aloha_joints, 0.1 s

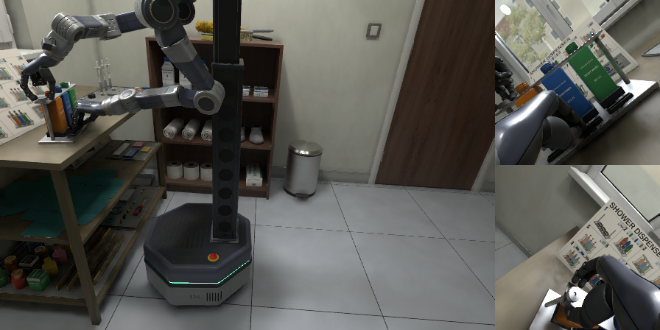R joints -14 76 -85 73 39 -84 82, 480 173 926, 0 0 -100, 99 12 0, 37, tips 15 20 124, 24 72 125, 6 73 126, -10 40 66, -21 39 59. L joints 29 -28 -44 98 -86 -15 70, 438 51 790, 58 -2 -82, -82 2 -58, 0, tips 12 -48 122, 21 -49 125, 4 -52 127, -12 -47 121, -28 -49 110. Torso joints 577. Base. Camera -144 1173 1199, -5 -89 -45, -100 3 5
[0.509, -0.494, -0.770, 1.712, -1.501, -0.254, 1.227, 0.00, 0.012, -0.048, 0.122, 0.021, -0.049, 0.125, 0.004, -0.052, 0.127, -0.012, -0.047, 0.121, -0.028, -0.049, 0.110, -0.252, 1.335, -1.486, 1.266, 0.679, -1.468, 1.423, 0.39, 0.015, 0.020, 0.124, 0.024, 0.072, 0.125, 0.006, 0.073, 0.126, -0.010, 0.040, 0.066, -0.021, 0.039, 0.059, 0.577, 0.000, 0.000, 0.000]

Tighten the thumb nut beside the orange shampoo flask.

[0.510, -0.493, -0.769, 1.705, -1.499, -0.255, 1.227, 0.00, 0.016, -0.047, 0.122, 0.021, -0.043, 0.124, 0.004, -0.047, 0.124, -0.012, -0.047, 0.121, -0.028, -0.049, 0.110, -0.257, 1.335, -1.485, 1.260, 0.678, -1.469, 1.426, 0.15, 0.015, 0.033, 0.124, 0.024, 0.060, 0.125, 0.006, 0.060, 0.126, -0.010, 0.040, 0.065, -0.021, 0.039, 0.060, 0.577, 0.000, 0.000, 0.000]
